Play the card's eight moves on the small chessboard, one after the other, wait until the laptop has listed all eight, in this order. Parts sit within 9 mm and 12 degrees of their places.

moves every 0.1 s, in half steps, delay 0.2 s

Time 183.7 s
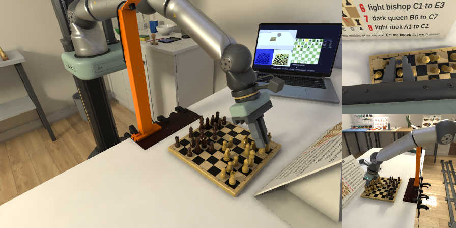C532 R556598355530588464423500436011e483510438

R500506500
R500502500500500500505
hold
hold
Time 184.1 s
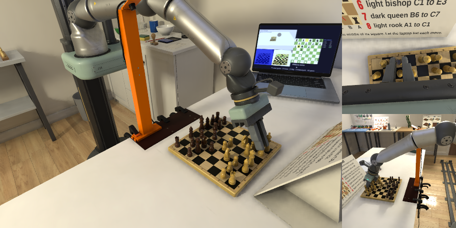C532 R556599355530588464423500436016e483511438

hold
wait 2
R500490500
R500478500
R500464502
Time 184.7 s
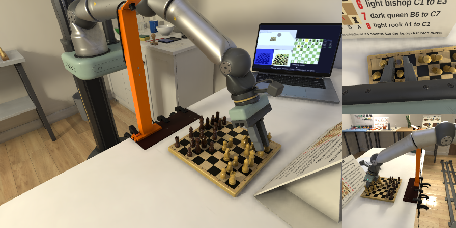C532 R556598355530588464423500436016e483511438

R497460503
R493468511503506503500
R487484522507514506500
R478494534509524506500
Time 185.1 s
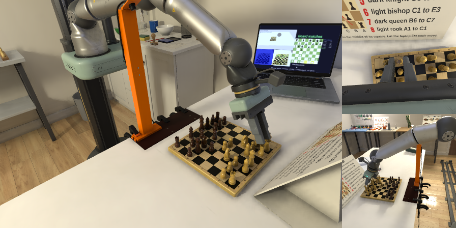C532 R555591355530589464423500436016e482504440

R469498544513532507500
R467498552516536510500
R465500555518536510500
R462500557519536508500
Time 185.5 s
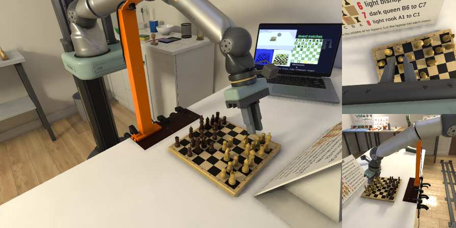C532 R549589365516593468410500456016e486499447

R462502557519538506500
R465500555519538505500
R464500557519538505503
R465500555520536503500
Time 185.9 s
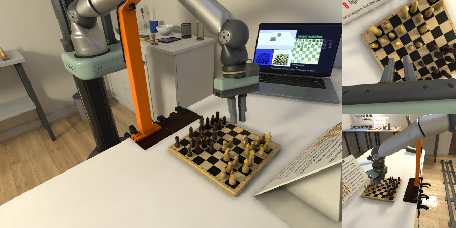C532 R541590378504598479401501484016e487493454

R466504556520536501500
R468508550518534500500e499482514
R471516547516530500500e499486512
R480518532513522499500e497492503
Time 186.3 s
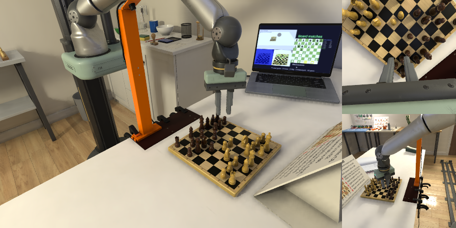C532 R534590389500600492400500509019e487487458

R487516520509512498500
R494510509504506499500
hold
hold
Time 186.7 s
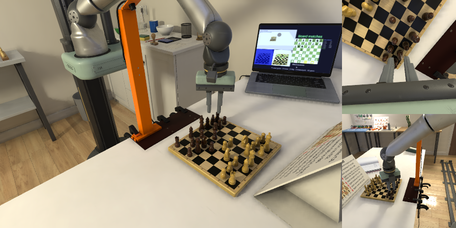C532 R529594395500600500403500523019e486486458

hold
R500510500
R500520500
R500524500
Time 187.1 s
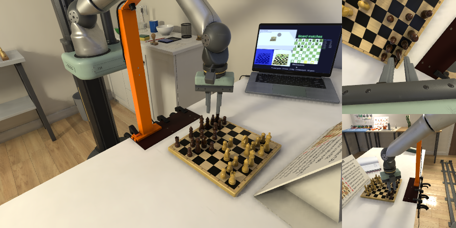C532 R530595395500600500403500523019e486487458

R500522500
R500520500
R500516500
R500510500
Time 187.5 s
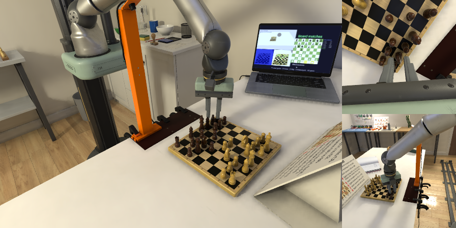C532 R530600395500600500403500523019e487490457

R500506500500500500497
R498506500
R498504500500500500497
R500502500
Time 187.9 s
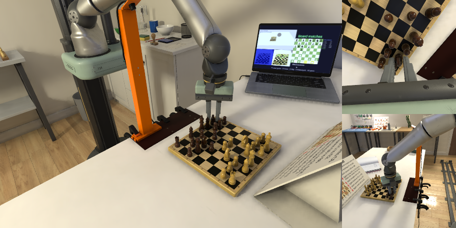C532 R530601395500600500403500523016e488491456

R500500500500500500497
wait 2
R500492500
R500480500
R500462498500498500500
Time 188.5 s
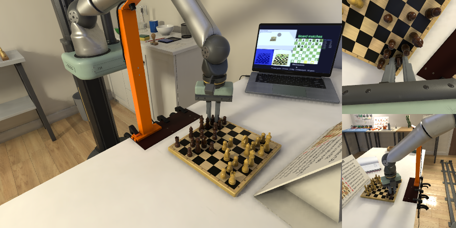C532 R529601395500600500403500523013e487490456

R501454494500494500500
R503460488500488500500
R504474482500482500500
R508488473500474500500
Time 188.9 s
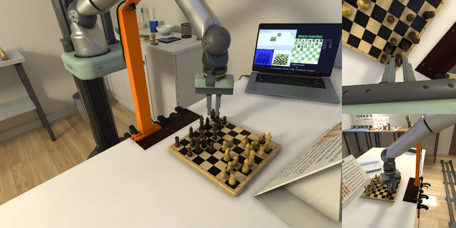C532 R530593394500600500402500520013e486486457

R509496469500468500500
R508502467500466500500
R508506467500466500500
R508516467500468500500
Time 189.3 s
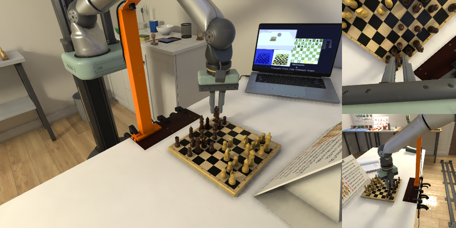C532 R531591388500600500400500495013e484489451

R508528473500472500500
R505526481498480500500
R503518488498488500500
R501510496
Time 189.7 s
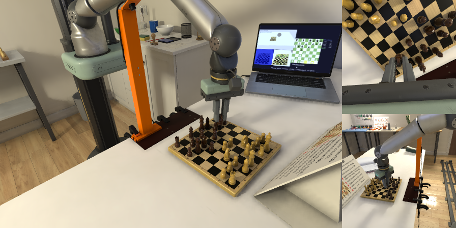C532 R533595381500600500403500474013e483496445

hold
hold
hold
R502508500
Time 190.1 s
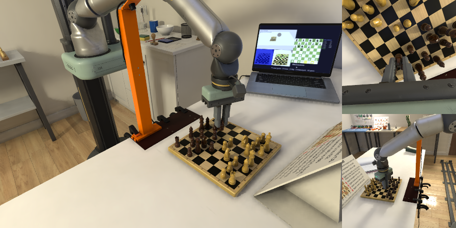C532 R533597381500600500404500472013e483497445

R502516500
R500520500
R500518500
R500512500
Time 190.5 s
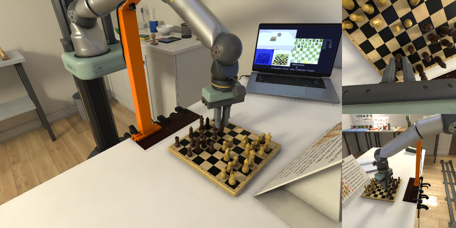C532 R533599381500600499404500472013e484499444

R500508500
hold
R500502500500500500507
hold
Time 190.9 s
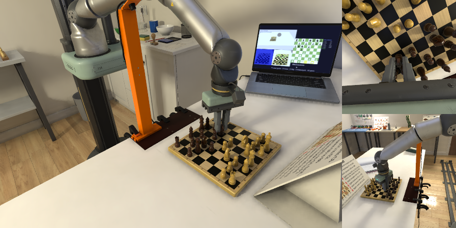C532 R533602381500600500404500472013e484500444

hold
hold
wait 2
R500490500
R500476498
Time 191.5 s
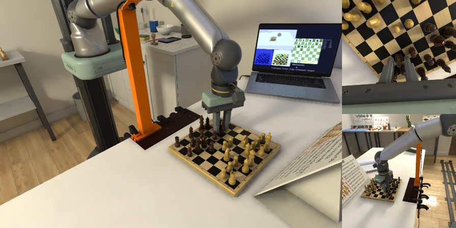C532 R533602381500600500404500472020e484500444

R502460492498498500500
R504450484496494499500e496478507
R506460466491490496500
R513478445485484494500
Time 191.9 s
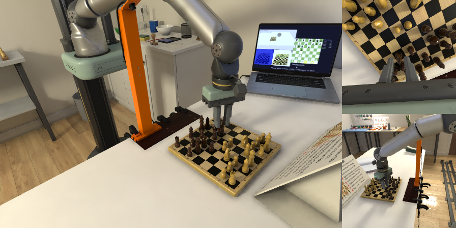C532 R534594379500600498404500471020e483496445

R513492425479478493500
R516498413476474488495
R519500410476472486500
R519502410476474486500
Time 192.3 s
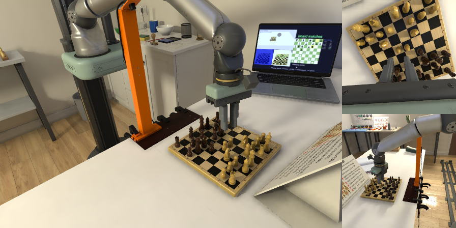C532 R537590364508598484410500456015e481499440

R519500418478476487500
R515498426480478487500
R511500445486484489500
R508500467492490492500
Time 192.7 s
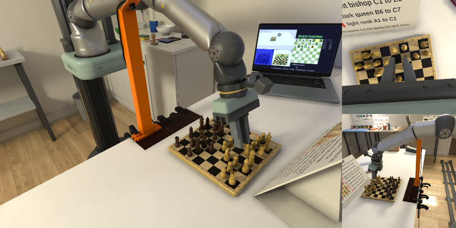C532 R541590344523593471421500438015e476508431

R506500485495494497500
hold
hold
hold
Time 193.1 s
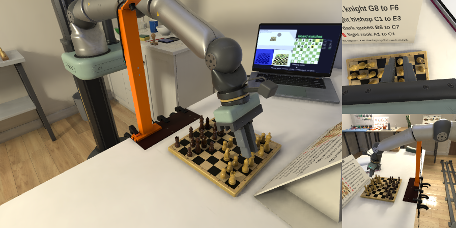C532 R542590341526591469424500436015e474510429

R500512500
R500524500
R500528500
R500522500
R500518500
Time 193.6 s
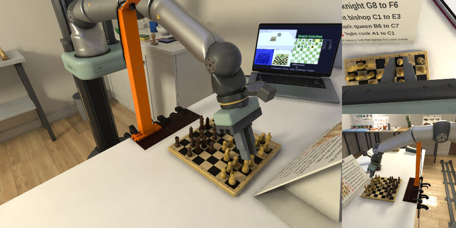C532 R542594341526591469423500436015e474513428

R500512500500500498497
R500506500
R500502500500500500497
hold
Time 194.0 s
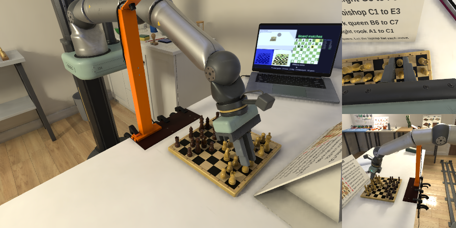C532 R541597341526591469423500436012e474515428

hold
R500502500
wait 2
R500492500
R500480500
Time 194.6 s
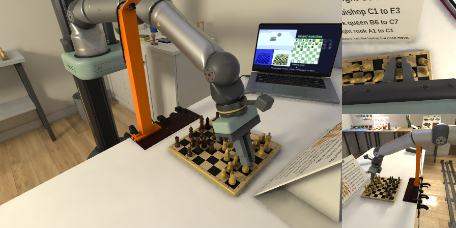C532 R541597341526591469423500436010e474515428

R501460502
R501450504500504500500
R500452510500510500500
R500464516500516500500
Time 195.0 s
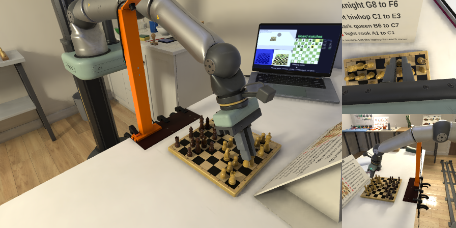C532 R542588342526591468422500437010e475509429

R500480525500524500500
R501494533500532500500
R502498535500534502500
R500500535501534502500
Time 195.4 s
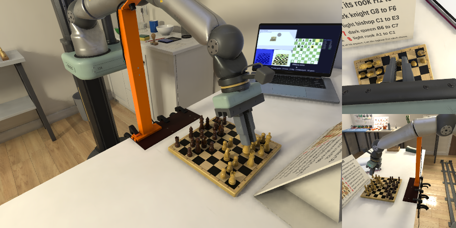C532 R542585347520591464412500452010e479501436

R500506535502536500500
R500512535500536500500e533510545
R500526535498532500500
R501534529500526502500
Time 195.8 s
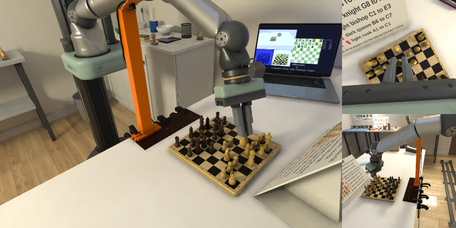C532 R542587356508591460402500480010e486501446

R500530518500518502500
R499522512500512500500
R501510506
hold
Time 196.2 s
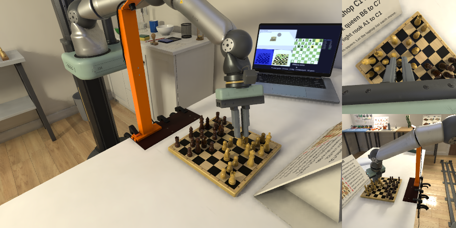C532 R542592360503591459400500493010e489505451

hold
hold
R498510500
R498518500
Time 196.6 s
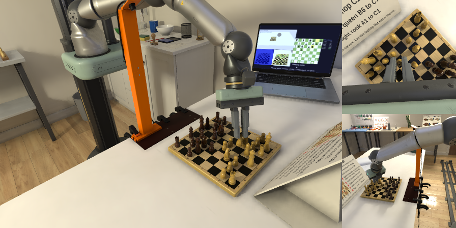C532 R542593360503591459400500493010e490506451

R498520500
R500516500
R500512500
R500508500
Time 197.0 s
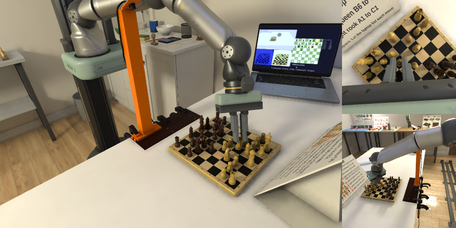C532 R542597360503591460400500493010e490508450

R500504500
R500504500500500500504
hold
hold
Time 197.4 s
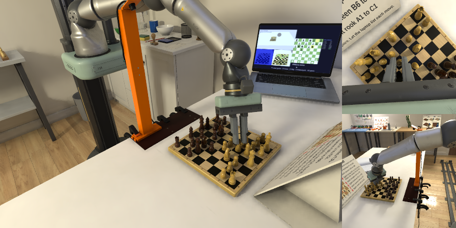C532 R542598360503591460400500493014e490509450

hold
R500488500
R500476500
R491464502
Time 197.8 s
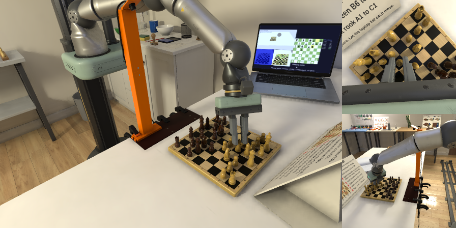C532 R542597360503591460400500493014e490508450

R479460501502502500500
R458468503504506501500
R435486505504508501505
R418496508506508499500
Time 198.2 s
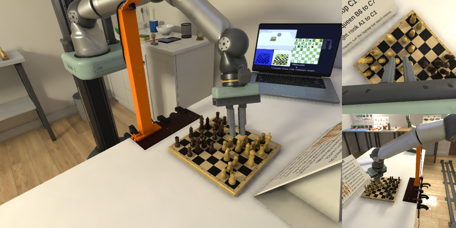C532 R534589360502592461400500496014e489500452

R412498508506510499500
R421502506506510501500
R439506506506506501500
R464510504504504501500
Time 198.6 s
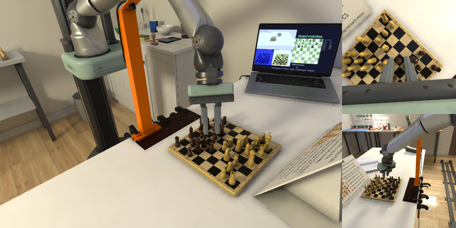C532 R517589362499594465400500502019e484488452

R483510502
hold
R498502500
hold
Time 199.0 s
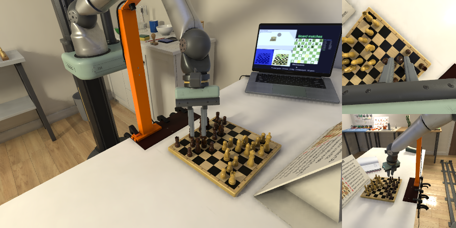C532 R513591362499594466400500503019e483486452

hold
R500510498
R500518498
R500518498
R500514500
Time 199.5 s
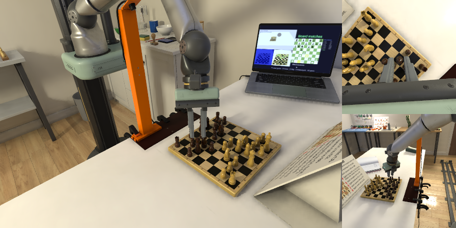C532 R513593362499594466400500503019e484488451

R500512500
R500508500500500500497
R500504500
R500502500500500500497
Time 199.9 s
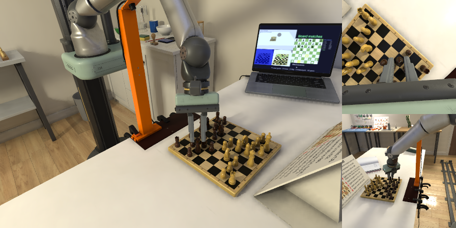C532 R513596362499594466400500503016e484489450

R500502500
R500502500500500500497
hold
hold
R500488500
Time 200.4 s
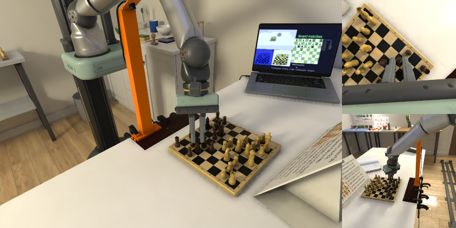C532 R513596362499594466400500503013e484490450

R500474502
R502454511
R501442521e497460532
R502450533
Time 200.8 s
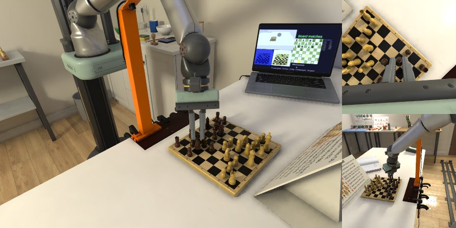C532 R513590363499594466400500503013e483486452

R503474540
R503510531
R501536521
R502540511
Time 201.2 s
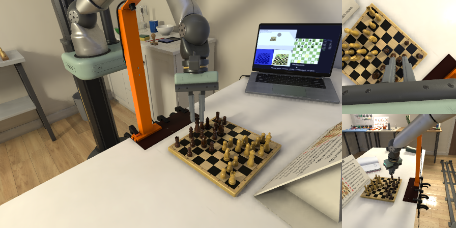C532 R514586371499594466400500503013e483480459

R500528502
hold
R500502500
hold
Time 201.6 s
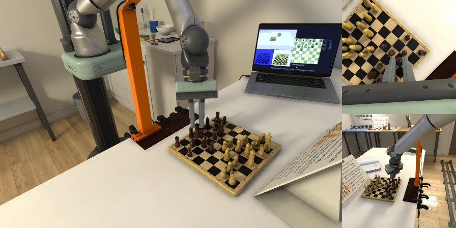C532 R514591371498594466400500504013e485483458

hold
R500510500
R500518500
R500520500
R500516500
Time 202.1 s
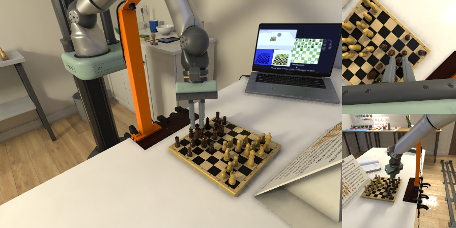C532 R514593371498594466400500503013e485484458

R500512500
R500508500
R500504500
R500502500500500500507
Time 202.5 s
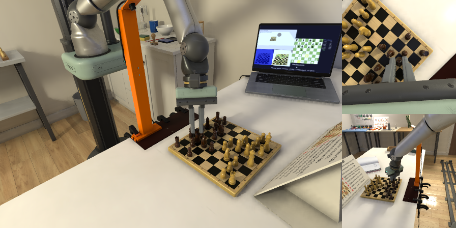C532 R514596371499594466400500503013e486486457

hold
hold
hold
R500490500
R500480500
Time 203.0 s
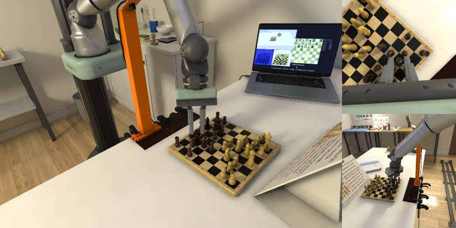C532 R514596371499594466400500503020e486486457

R501474496
R505474489498496500500
R513482470496490499500
R522492452496484499500
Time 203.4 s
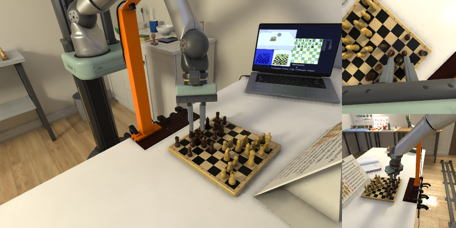C532 R514591370499594465400500502020e485483458

R528500431494480501500
R536500416490474500500
R539502411490472498500
R538502408490472498500
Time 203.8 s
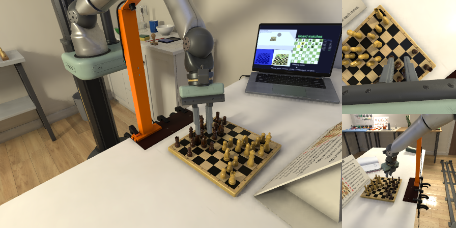C532 R519590358504592462401500490020e482489448

R536508414491474496500
R534514424493476496500
R523516444495482497500
R514516466497488497500
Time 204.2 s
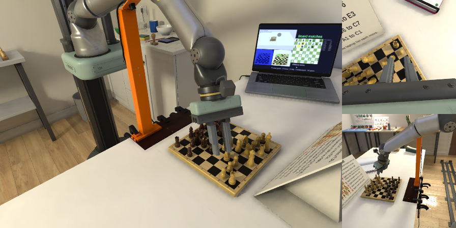C532 R529591337514589457405500467020e477504433

R508510485
hold
R502500500498500500500
hold
